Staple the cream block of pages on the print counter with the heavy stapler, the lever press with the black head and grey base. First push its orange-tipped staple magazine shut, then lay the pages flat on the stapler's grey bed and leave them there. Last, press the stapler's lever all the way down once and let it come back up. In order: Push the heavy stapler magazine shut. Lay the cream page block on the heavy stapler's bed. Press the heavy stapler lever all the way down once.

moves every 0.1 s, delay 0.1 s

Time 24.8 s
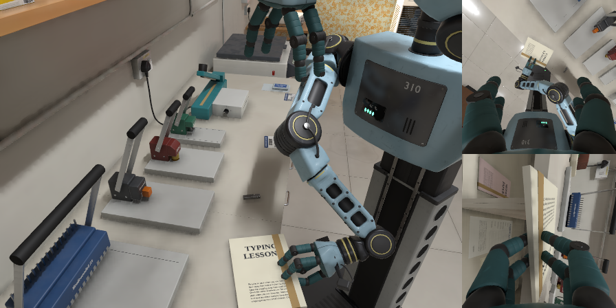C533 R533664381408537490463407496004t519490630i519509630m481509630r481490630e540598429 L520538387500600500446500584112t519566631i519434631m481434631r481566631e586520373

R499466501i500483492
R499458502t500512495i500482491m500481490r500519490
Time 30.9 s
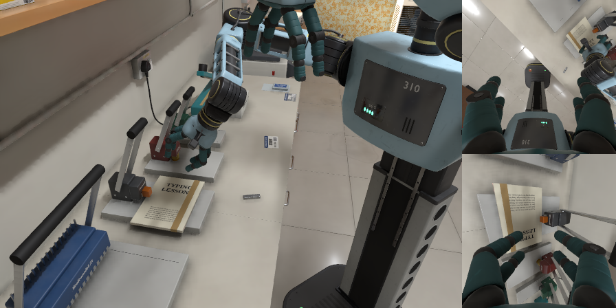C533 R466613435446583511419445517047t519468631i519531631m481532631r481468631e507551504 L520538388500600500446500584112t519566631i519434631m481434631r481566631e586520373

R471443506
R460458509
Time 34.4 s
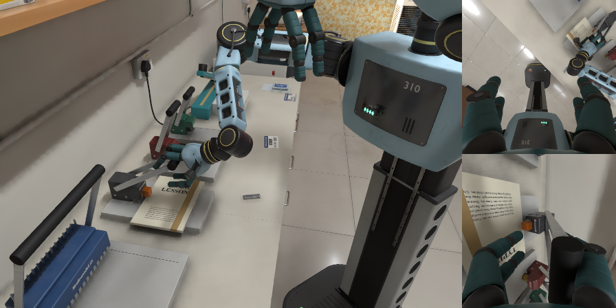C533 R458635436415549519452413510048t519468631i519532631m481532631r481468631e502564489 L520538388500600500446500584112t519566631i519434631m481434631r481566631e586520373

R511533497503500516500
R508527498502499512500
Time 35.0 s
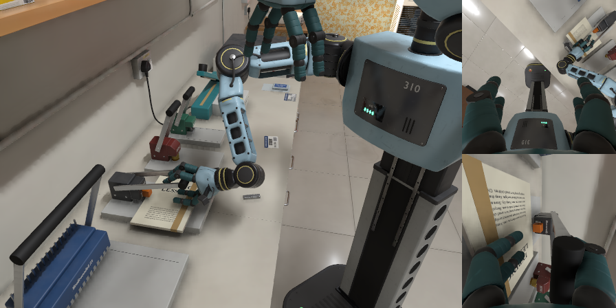C533 R461645436408533520468406507048t519468631i519533631m481532631r481468631e502574479 L520538388500600500446500584112t519566631i519434631m481434631r481566631e586520373

Ri500498500
R501503500
Ri500497500
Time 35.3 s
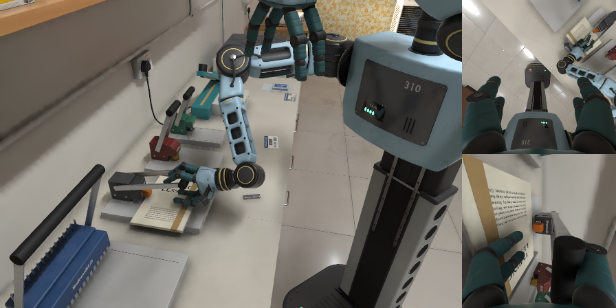C533 R461645435408533520467406507049t519468631i519533631m481533631r481468631e502574479 L520538388500600500446500584112t519566631i519434631m481434631r481566631e586520373

Rm500497500
R500498501500500500500
R498489502500500496500m500496500
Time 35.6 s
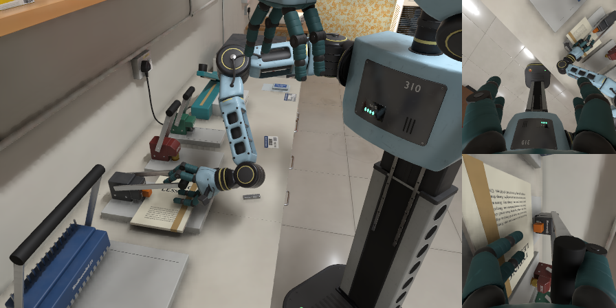C533 R461645435408534520467406507048t519468631i519532631m481533631r481468631e502574479 L520538388500600500446500584112t519566631i519434631m481434631r481566631e586520373

R494476503499501490500i500497500
R488461503497501484500
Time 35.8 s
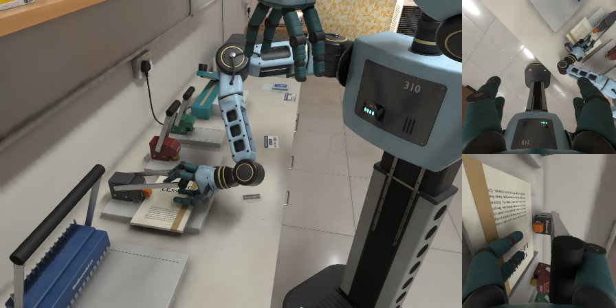C533 R460642436410538519463407508047t519468631i519531631m481531631r481468631e502571482 L520538387500600500446500584112t519566631i519434631m481434631r481566631e586520373

R483453505495501479500
R478450506494500476500
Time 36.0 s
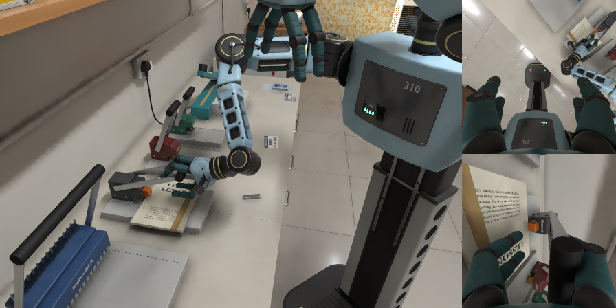C533 R458635436414548519453412510046t519468631i519530631m481530631r481468631e502565488 L520538388500600500446500584112t519566631i519434631m481434631r481566631e586520373

R474451507494500475500i500499500
R469454507494500475500i500500501m500500501
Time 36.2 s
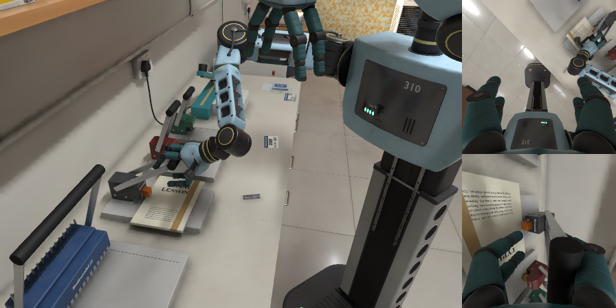C533 R454628437422560518441420512046t519468631i519530631m481530631r481468631e503560496 L520538388500600500446500584112t519566631i519434631m481434631r481566631e586520373

R465458507494500476500
R461462507494500478500m500501501
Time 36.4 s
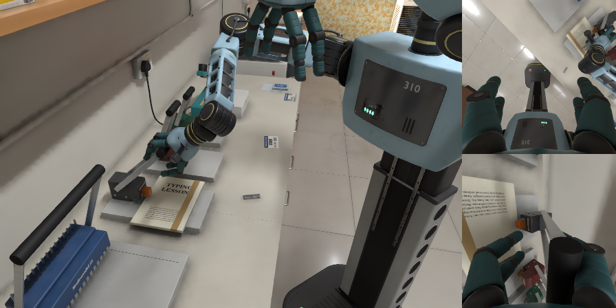C533 R449621439432571516430430515046t519468631i519530631m481530632r481468631e505557500 L520538388500600500446500584112t519566631i519434631m481434631r481566631e586520373

R464468506494500481500m500501500
R470476505496499485500
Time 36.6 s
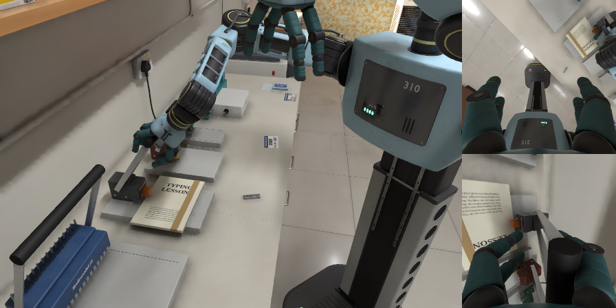C533 R442616440441580514422440517046t519468631i519530632m481530632r481468631e505555501 L520538388500600500446500584112t519566631i519434631m481434631r481566631e586520373

R480484503497499491500i500501500
hold
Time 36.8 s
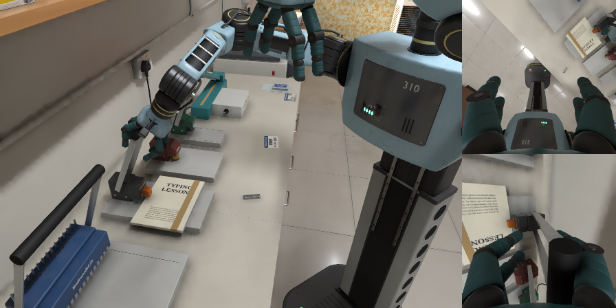C533 R438613441447584512418446518046t519468631i519530632m481531632r481468631e505554500 L520538388500600500446500584112t519566631i519434631m481434631r481566631e586520372

hold
hold
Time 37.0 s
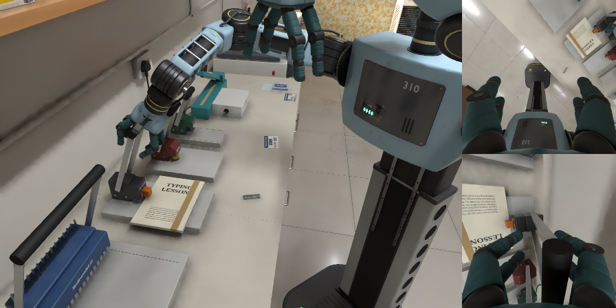C533 R437612441448585511417447518047t519468631i519531632m481531632r481468631e505554500 L520538388500600500446500584112t519566631i519434631m481434631r481566631e586520372

hold
hold
R506490499t500494500i500506499m500507499r500495500
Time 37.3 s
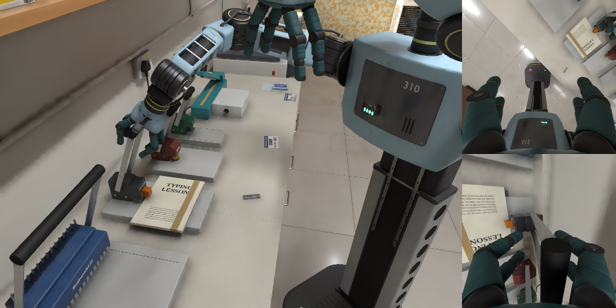C533 R437612441448585511417447518047t519468631i519531632m481531632r481468631e505554500 L520538388500600500446500584112t519566631i519434631m481434631r481566631e586520372

R511479498t500482500i500518499m500518499r500483500
R518464497t500471500i500529499m500530499r500471500
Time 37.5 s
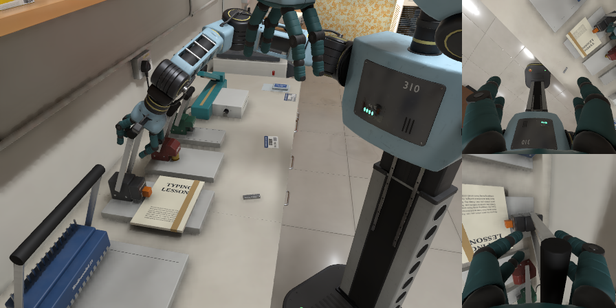C533 R437611441448585511417447518052t519466631i519533631m481533631r481466631e505554500 L520538388500600500446500584112t519566631i519434631m481434631r481566631e586520372

R523454496t500472500i500530500m500530500r500470500e505483503
R529450495e507479503
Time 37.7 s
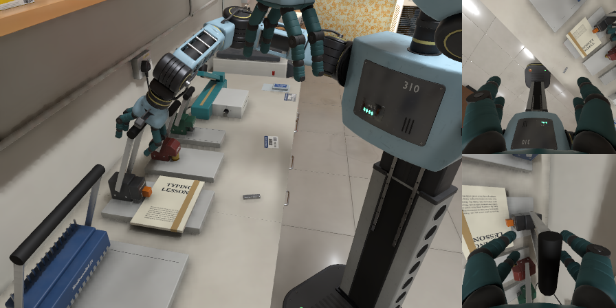C533 R440605440447584511418446518087t519447632i519550632m481550632r481450632e506551502 L520538388500600500446500584112t519566631i519434631m481434631r481566631e586520372

R535452493
R548464489501501501500
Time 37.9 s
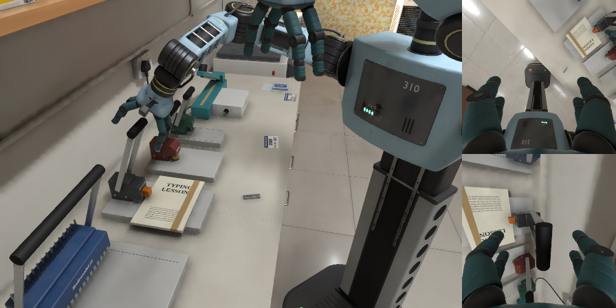C533 R445597439447584511418446518112t518435631i519564631m481564631r481436631e508548503 L520538388500600500446500584112t519566631i519434631m481434631r481566631e586520373

R560478487t500499500
R569488485501500502500
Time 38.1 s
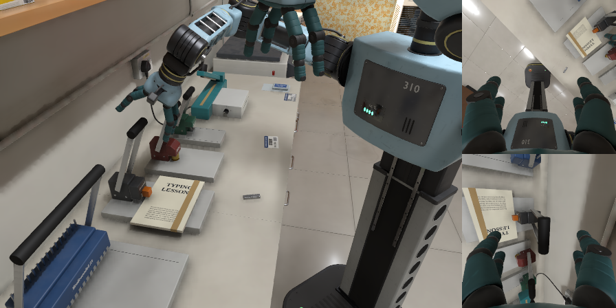C533 R452591438447584511418446518112t518434631i519566631m481566631r481434631e509545504 L520538388500600500446500584112t519566631i519434631m481434631r481566631e586520373

R570493485501500503500
R562496486
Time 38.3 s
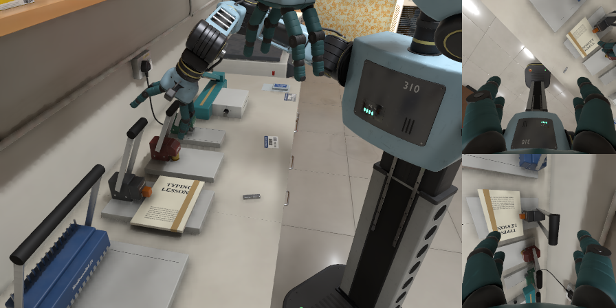C533 R463589435445583511419444518112t518434631i519566631m481566631r481434631e510544504 L520538388500600500446500584112t519566631i519434631m481434631r481566631e586520373

R550499489
R532501493501501500500
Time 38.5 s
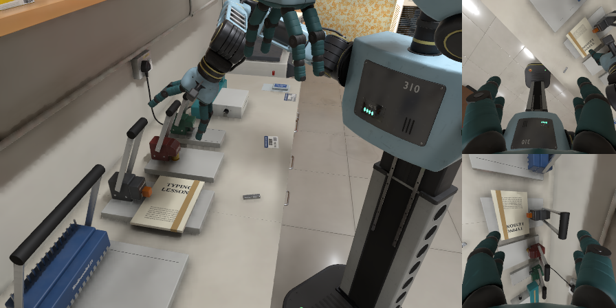C533 R473588433443582511420442518112t518434631i519566631m481566631r481434631e510543503 L520538388500600500446500584112t519566631i519434631m481434631r481566631e586520373

R517501497
hold
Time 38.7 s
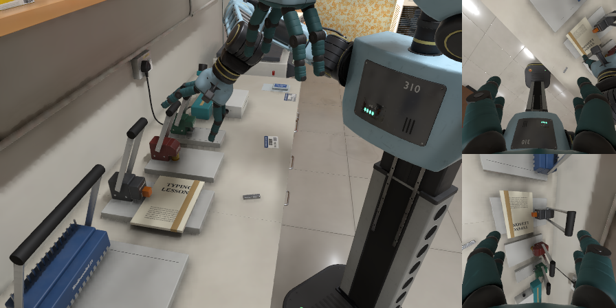C533 R478589432443582512420442518112t518434631i519566631m481566631r481434631e510542502 L520538388500600500446500584112t519566631i519434631m481434631r481566631e586520373

hold
hold
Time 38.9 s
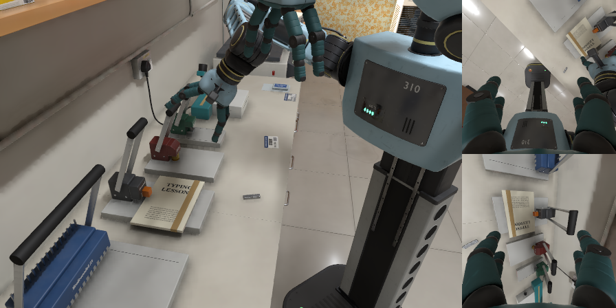C533 R479589432444582512420442518112t518434631i519566631m481566631r481434631e510542502 L520538388500600500446500584112t519566631i519434631m481434631r481566631e586520373

hold
R502499499
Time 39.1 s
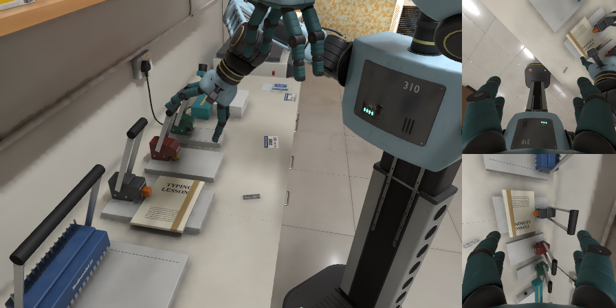C533 R479589432444582512420442518112t518434631i519566631m481566631r481434631e510542502 L520538388500600500446500584112t519566631i519434631m481434631r481566631e586520373

hold
hold
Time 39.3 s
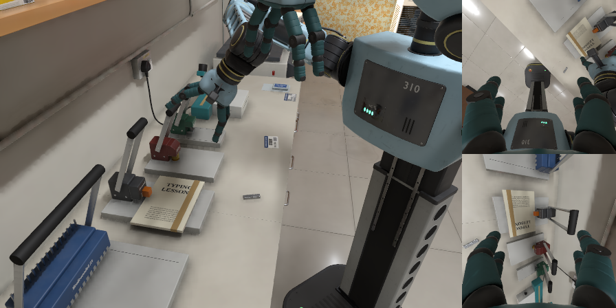C533 R479589432444582512420443518112t518434631i519566631m481566631r481434631e510542502 L520538388500600500446500584112t519566631i519434631m481434631r481566631e586520373

hold
hold
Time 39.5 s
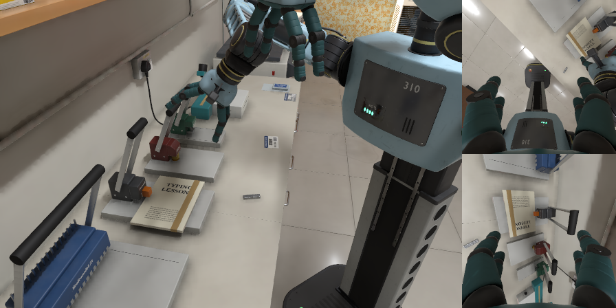C533 R479589432444582512420443518112t518434631i519566631m481566631r481434631e510542502 L520538388500600500446500584112t519566631i519434631m481434631r481566631e586520373

hold
hold
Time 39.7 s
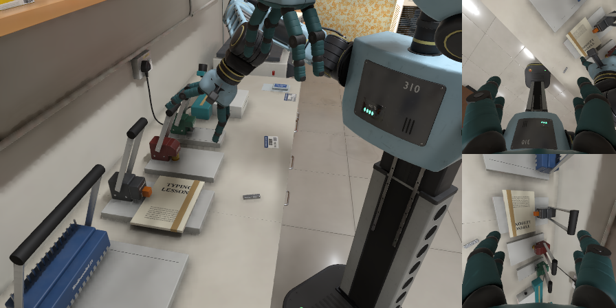C533 R479589432444582512420443518112t518434631i519566631m481566631r481434631e510542502 L520538388500600500446500584112t519566631i519434631m481434631r481566631e586520373

done
